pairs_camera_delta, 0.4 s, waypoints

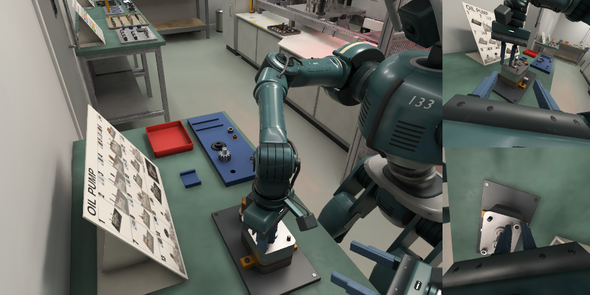R 93 196 633, 2 82 57, -63 45 -63, 20. L 231 210 554, -74 -25 62, 66 -44 61, 75. Base. Camera 631, -2 -82 -57

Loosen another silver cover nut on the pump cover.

R: position x=+0 y=+3 z=+2 rotation rx=+0.0 ry=-0.1 rz=+0.0 grip=-14 | L: position x=+0 y=+0 z=+0 | base forward=+0 left=+0 turn_left=+0.0
